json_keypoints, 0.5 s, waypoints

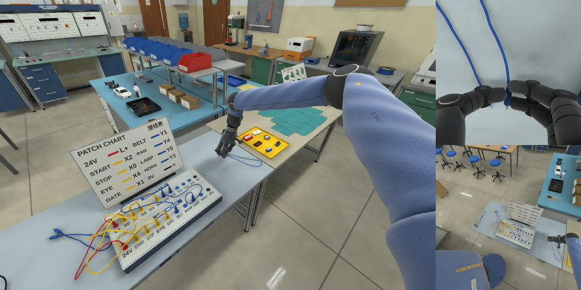R 941 -74 50, 3 18 -98, -73 68 10, 3, tips 0 -15 159, 15 9 159, -15 13 161. Base. Head -2 38. Camera 145 -8 752, 78 -2 -62, -3 -100 0
{"arm": {"points": [938.0, -95.3, 168.2, 949.5, -81.6, 49.0, 932.9, -66.0, 51.3], "thumb": [0.0, -14.5, 158.8], "index": [15.2, 8.8, 159.2], "middle": [-15.2, 12.9, 160.9]}, "base": [0.0, 0.0, 0.000], "head": [-0.034, 0.665]}

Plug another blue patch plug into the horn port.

{"arm": {"points": [929.7, -62.7, 239.0, 914.8, -66.6, 119.6, 908.4, -47.7, 121.4], "thumb": [0.0, 0.5, 149.8], "index": [15.2, -1.1, 153.3], "middle": [-15.2, -2.1, 152.9]}}
